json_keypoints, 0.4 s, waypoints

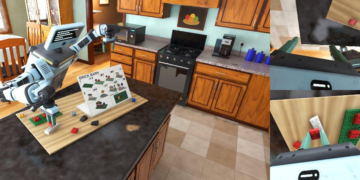R 402 -617 77, 1 -1 -100, -93 37 -1, 31. L 471 302 293, 0 0 -100, -47 -88 0, 110. Base. Camera 1025 -1449 831, -13 87 -47, 98 18 7
{"right": {"points": [400.7, -615.7, 196.7, 425.4, -626.2, 77.1, 378.4, -607.6, 76.4]}, "left": {"points": [471.1, 302.6, 412.8, 440.1, 244.8, 293.1, 501.1, 359.6, 292.5]}, "base": [0.0, 0.0, 0.000]}

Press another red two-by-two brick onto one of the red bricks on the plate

{"right": {"points": [291.4, -575.9, 208.0, 300.0, -581.0, 88.1, 282.3, -571.6, 88.0]}, "left": {"points": [471.1, 302.5, 413.2, 440.2, 244.8, 293.4, 501.2, 359.6, 293.0]}, "base": [-0.1, 0.2, 0.000]}
